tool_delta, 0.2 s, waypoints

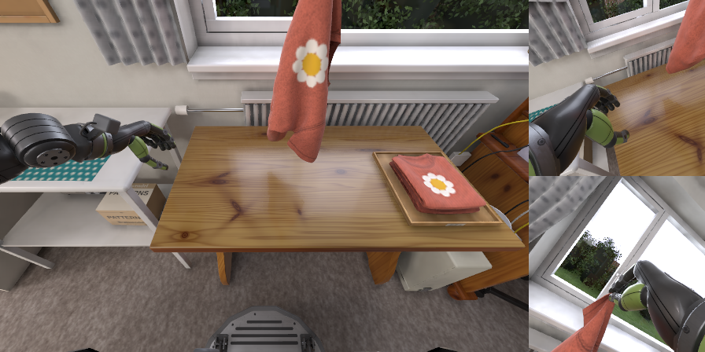R 95 -77 489, -7 65 76, -4 -76 65, 0, tips 16 40 125, 22 51 126, 8 51 126, -13 47 121, -28 49 109. L -245 349 377, 41 90 16, 0 17 -99, 50, tips 15 -14 124, 21 -79 125, 4 -80 125, -13 -80 122, -28 -82 109. Base. Head 0 49. Camera 512, 0 75 66, 100 0 0

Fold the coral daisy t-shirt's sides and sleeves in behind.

R502505495499500500500t505543475i497476487m496487493r500500500l500501500 L500500500t500500500i500499500m500500500r500500500l500500500 B500500500 E500499
